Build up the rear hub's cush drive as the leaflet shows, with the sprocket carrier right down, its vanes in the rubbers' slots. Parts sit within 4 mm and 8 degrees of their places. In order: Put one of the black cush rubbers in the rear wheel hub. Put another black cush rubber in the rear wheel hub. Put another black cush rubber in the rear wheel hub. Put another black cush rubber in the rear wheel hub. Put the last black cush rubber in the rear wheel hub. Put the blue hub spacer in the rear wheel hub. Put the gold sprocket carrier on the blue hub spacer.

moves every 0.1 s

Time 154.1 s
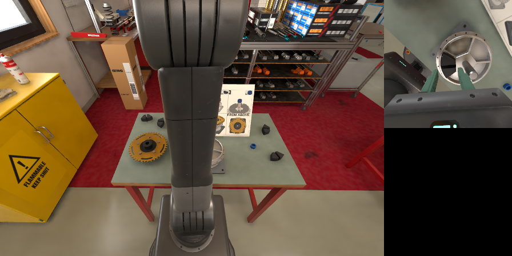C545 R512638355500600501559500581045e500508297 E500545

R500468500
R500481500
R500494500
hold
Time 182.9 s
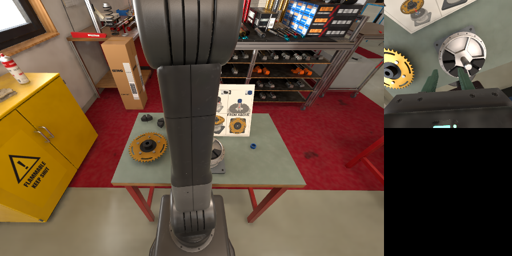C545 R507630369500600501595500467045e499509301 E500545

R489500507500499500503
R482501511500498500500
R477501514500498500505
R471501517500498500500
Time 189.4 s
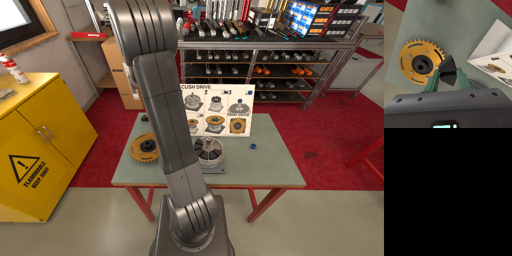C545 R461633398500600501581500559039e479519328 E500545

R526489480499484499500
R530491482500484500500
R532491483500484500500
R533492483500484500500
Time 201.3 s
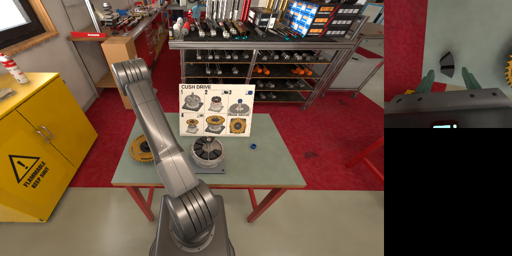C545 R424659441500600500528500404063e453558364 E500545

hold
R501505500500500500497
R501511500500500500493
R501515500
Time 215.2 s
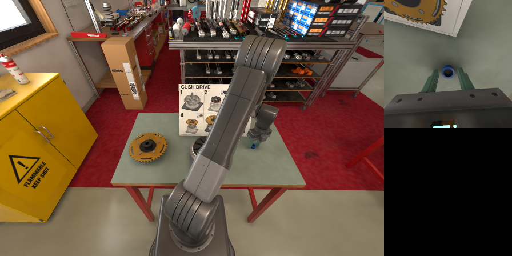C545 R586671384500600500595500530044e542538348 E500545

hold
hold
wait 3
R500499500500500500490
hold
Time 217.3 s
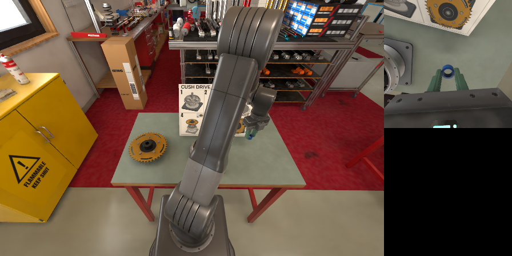C545 R572645380500600500595500530028e528523333 E500545

R460473488
R460473487
R461473487
R461474487
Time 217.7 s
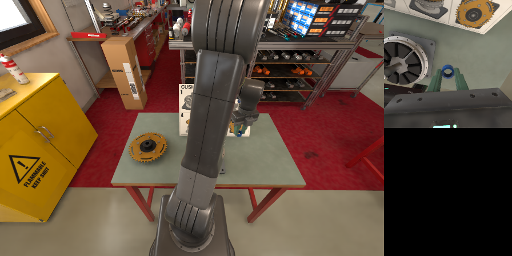C545 R555633374500600500595500530028e515514320 E500545

R459476488
R457480488
R456485488
R456491488
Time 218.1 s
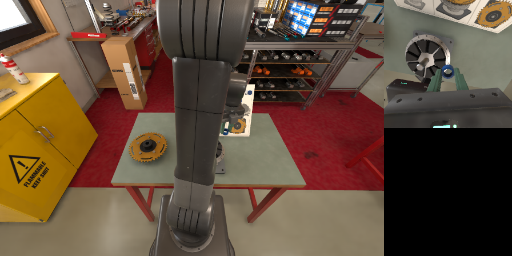C545 R536626369500600500595500530028e505510305 E500545

R457495489
R463499491
R470502492
R481507495
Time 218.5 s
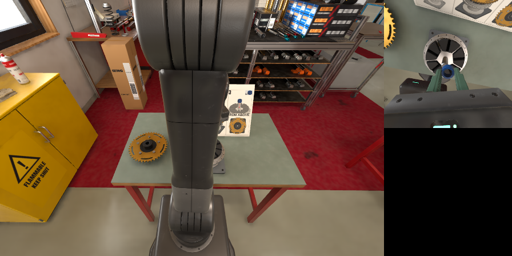C545 R521626365500600500595500530028e501508297 E500545

R491509497
R497506499
R499502500
hold
hold
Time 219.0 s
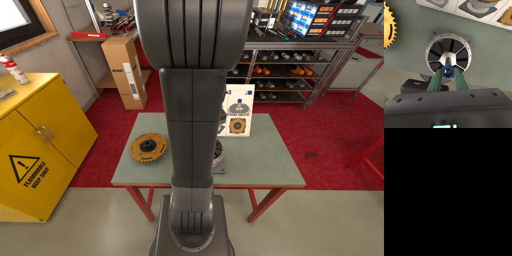C545 R520628364500600500595500530028e501508298 E500545

hold
hold
R500500500
R500500501
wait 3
R500502499
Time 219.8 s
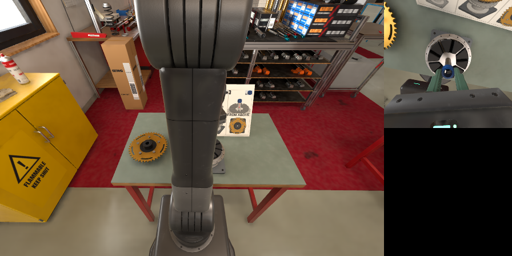C545 R520628365500600500595500530028e501508298 E500545

R501504499
R501504499
R500504500
R500504500
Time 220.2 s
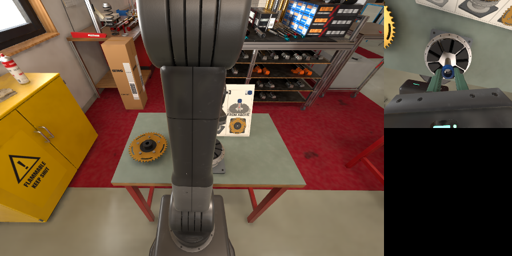C545 R520630365500600500595500530028e501509300 E500545

R500505500
R500505500
R500505500
R500507499
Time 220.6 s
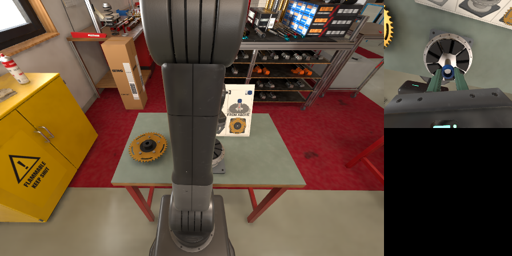C545 R520632365500600500595500530028e501509302 E500545

R499510499
R499513499
R500515500
R500515500
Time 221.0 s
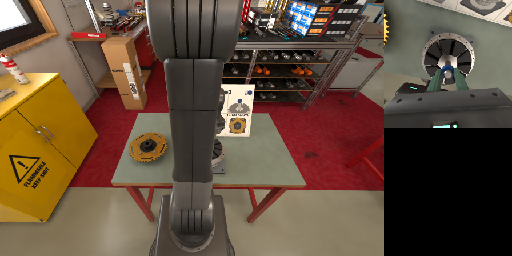C545 R520638365500600500595500530028e501510307 E500545

R500515500
R500513500
R499512499
R499510499
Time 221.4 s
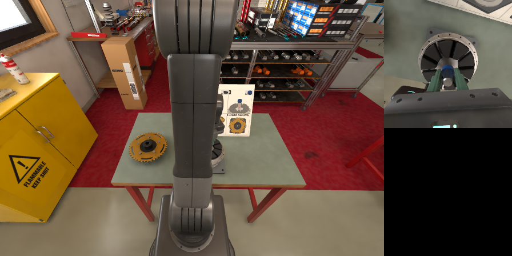C545 R520644365500600500595500530028e501511313 E500545

R500508500
R501505500
R500503500
R500502499
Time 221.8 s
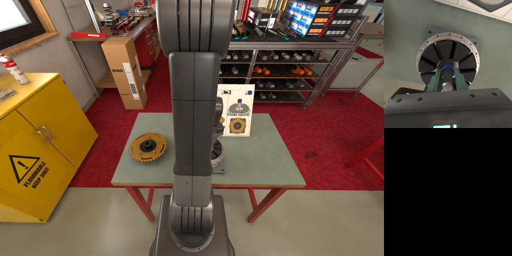C545 R520647365500600500595500530028e501512316 E500545

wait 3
R500499500500500500514
R500499500500500500505
hold
hold
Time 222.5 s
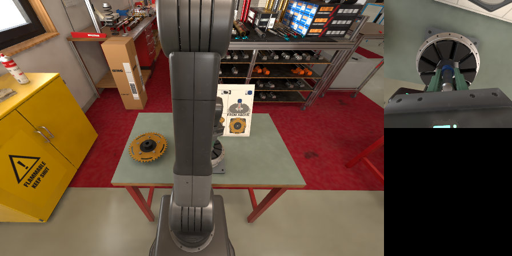C545 R520647365500600500595500530029e502512316 E500545

hold
hold
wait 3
R500497499
R500493499
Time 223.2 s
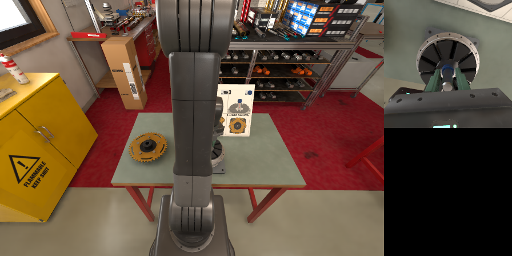C545 R520646365500600500595500530033e502512316 E500545

R500489499
R500482500
R500474500
R499469499
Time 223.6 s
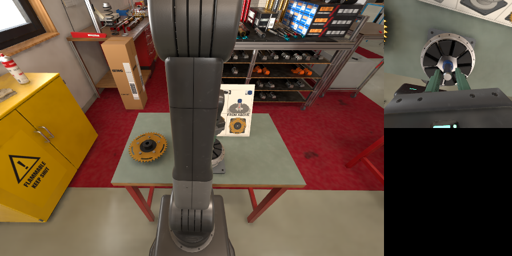C545 R520637365500600500595500530033e501510308 E500545

R499467500
R500474500
R500488500
R500498500
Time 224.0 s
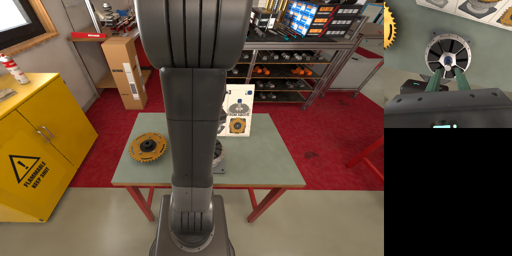C545 R520628365500600500595500530033e501508298 E500545

hold
hold
R494500501500500500505
R487500502500499500515
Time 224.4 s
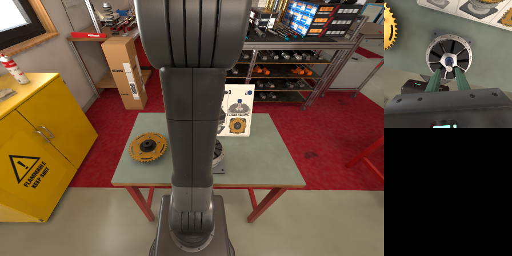C545 R518628365500600500595500531033e501508298 E500545

R480500503
R474500503500499500525
R466501505500498500500
R460503506500498500505
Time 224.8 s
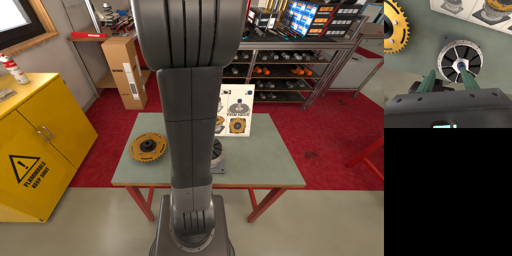C545 R505629367500600500594500533063e499508299 E500545

R457506507500498500500
R456508508501498501500
R456509509501498501500
R456510508500498501505
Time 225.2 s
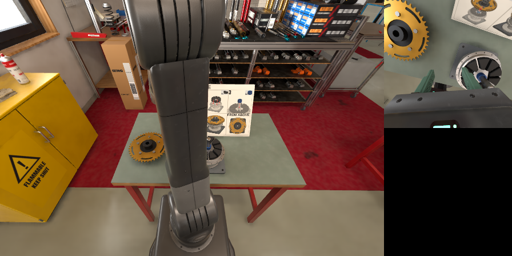C545 R485633371501600500593499536068e494509304 E500545

R455510508500498501500
R455510508500498501500
R456510508500498501500
R457510509500498501504
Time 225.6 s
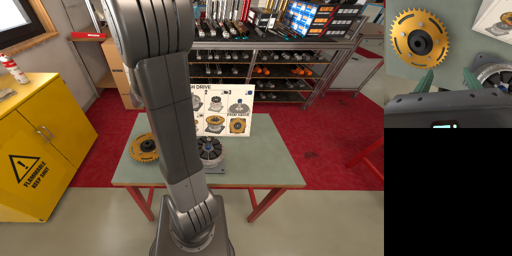C545 R466637374501600500592499539072e486512312 E500545

R457509509500498501500
R457510509500498501500
R459512508500497501500
R463515507500498501503
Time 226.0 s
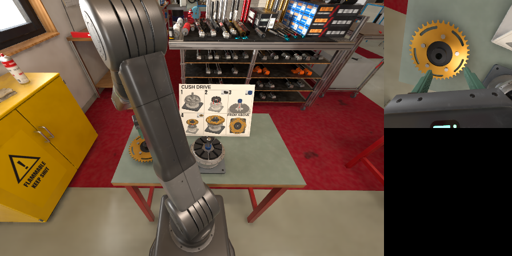C545 R447642378500600500591500542075e475516319 E500545

R474519505501499501500
R486522503
R495519501
R499514499
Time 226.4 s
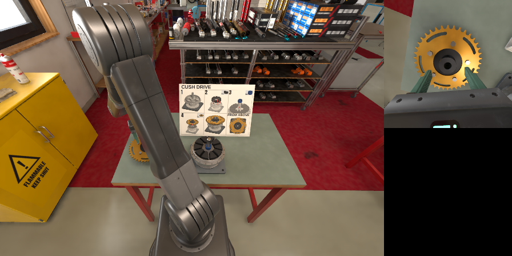C545 R441651379500600500591500542075e467521325 E500545

R501507499
hold
R501499500500500500500
hold
R501501499500500500497
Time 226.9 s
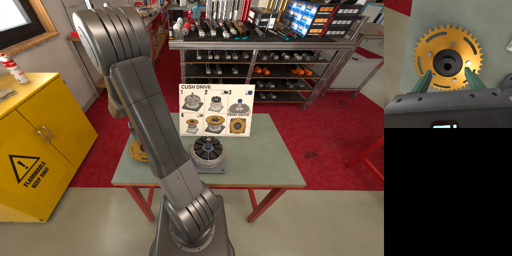C545 R441652379500600500591500542075e466522326 E500545

R501505499
R501509499500500500494
R500513500500501500500
R500516500
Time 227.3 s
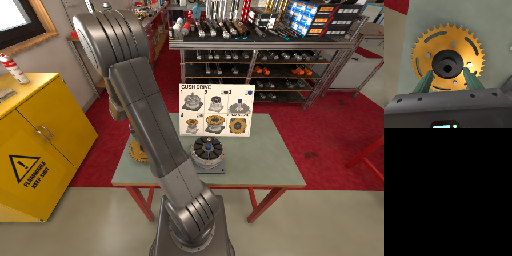C545 R441657379500600500591500542069e463524329 E500545

R501515500
R501513500500501500497
R501509499
R501506499
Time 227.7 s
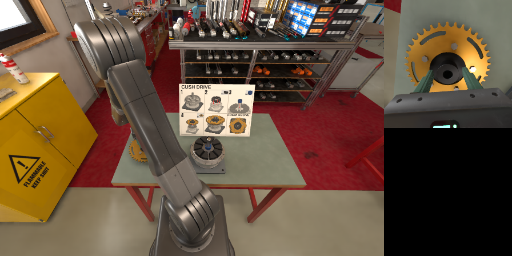C545 R441663379500600500591500541066e461527332 E500545

R501503499
hold
hold
R501499499500500500472
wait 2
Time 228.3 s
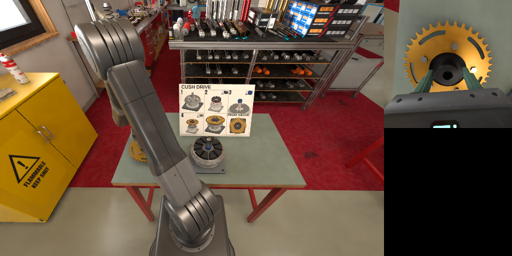C545 R441664379500600500591500541066e460527333 E500545

hold
hold
hold
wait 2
R501495499
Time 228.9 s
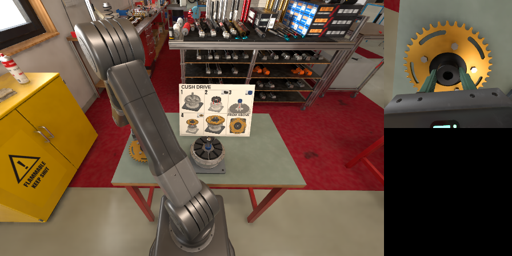C545 R441663379500600500591500541050e460527333 E500545

R501489499
R501482500
R501476500
R501468499
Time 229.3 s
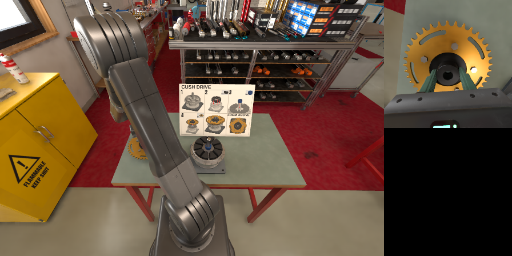C545 R441656379500600500591500541050e463524329 E500545

R502463498
R507462498
R513462497
R520465495500501501500
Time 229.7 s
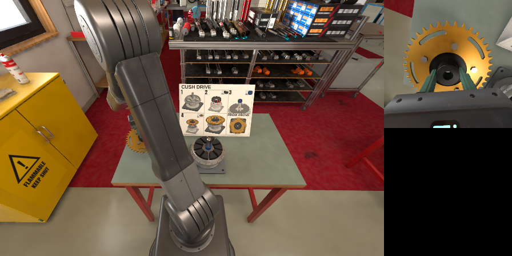C545 R445641378500600500591500541050e472517320 E500545

R526470494
R531474493501502500500
R533476492
R534477492500502500500
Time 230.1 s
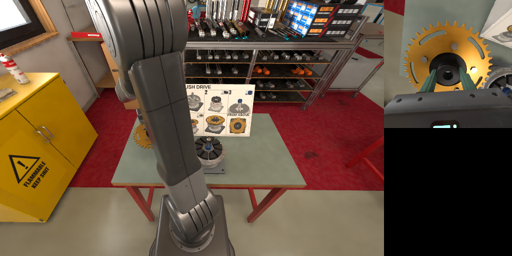C545 R459630375500600500592500538050e483512311 E500545

R535477492500502500500
R535478492500502500500
R534478492500502500500
R535481492
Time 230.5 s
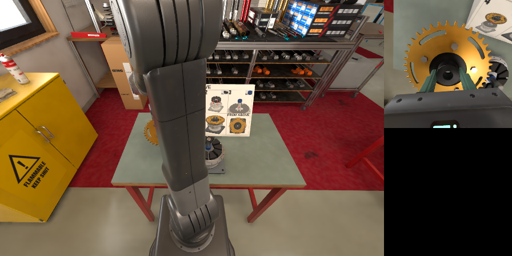C545 R474622372499600500593501536050e493509301 E500545

R537484493500502499500
R538488493
R538491492500501500500
R539494493500501500500
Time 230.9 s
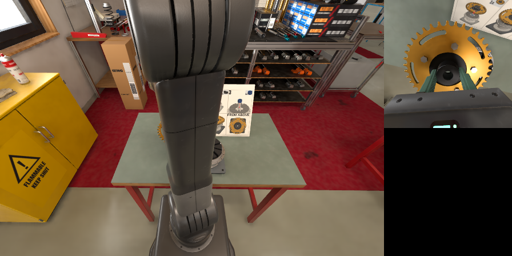C545 R490618369499600500594501534050e498508293 E500545

R540496494
R540498494500502500500
R539498494
R536497495501501499500
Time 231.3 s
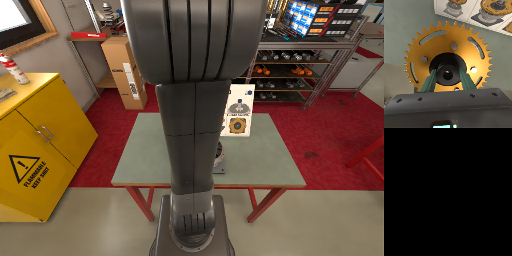C545 R508618366499600500595501532050e500508290 E500545

R532498496
R527499496500501499500
R522500497
R513502498
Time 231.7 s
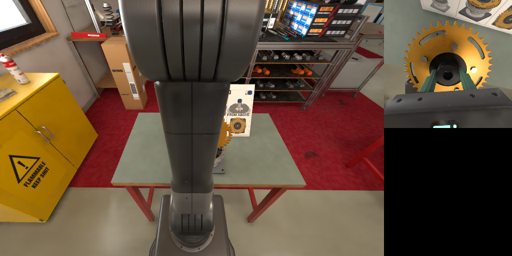C545 R519619365500600500595500531050e500508290 E500545

R506504499
R502502500
hold
hold
hold
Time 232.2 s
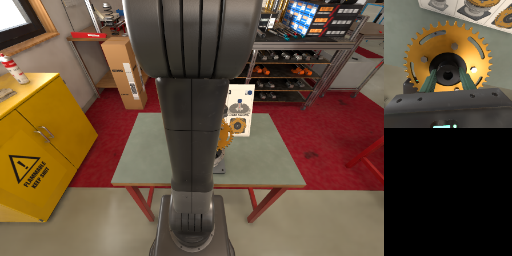C545 R520621365500600500595500531050e501508292 E500545

R500500499
R500504499500501500500
R500507499
R500507499
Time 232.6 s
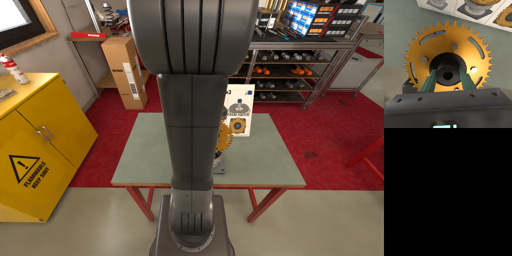C545 R520624365500600500595500530050e501508294 E500545

R500507499
R500506499
R500505499
R499504499
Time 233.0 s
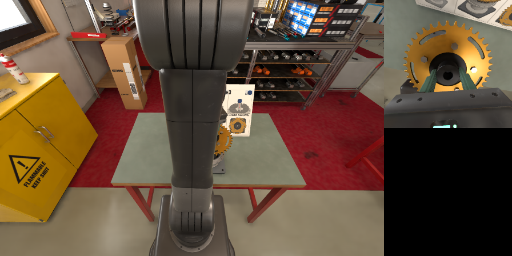C545 R520628364500600500595500530050e501508297 E500545

R499503499
R500502499
R500502500
R500501500
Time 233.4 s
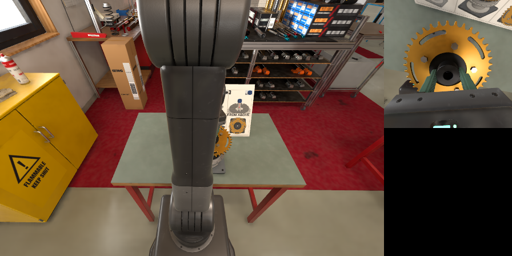C545 R520630365500600500595500530050e501509299 E500545

R500499499
hold
hold
hold
R499500500
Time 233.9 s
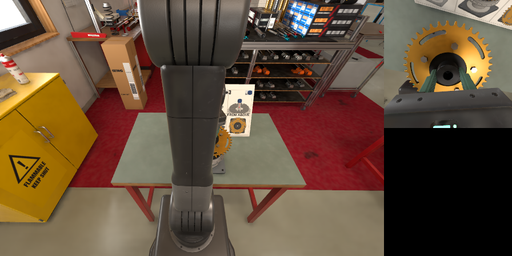C545 R520631365500600500595500530050e501509300 E500545

R499504499
R499506499
R500506500
R500506499
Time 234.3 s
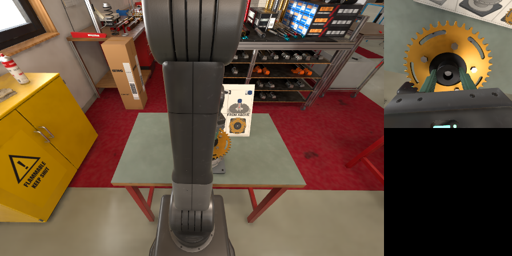C545 R520635365500600500595500530050e501509303 E500545

R500505499
R500503499
R500502499
R500501499
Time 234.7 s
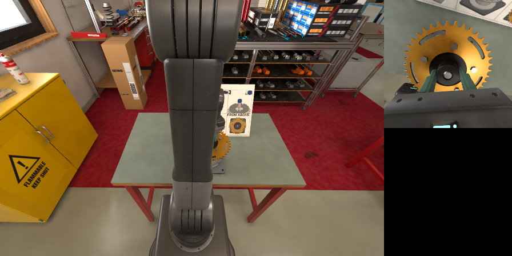C545 R520638364500600500595500530050e501510306 E500545

R500501499
R500501500
R500501500
R500499499
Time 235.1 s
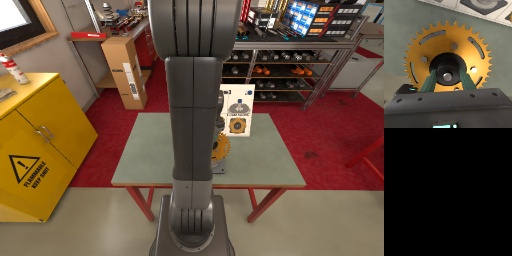C545 R520640365500600500595500530050e501510308 E500545

hold
hold
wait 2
R499499500
R499502500
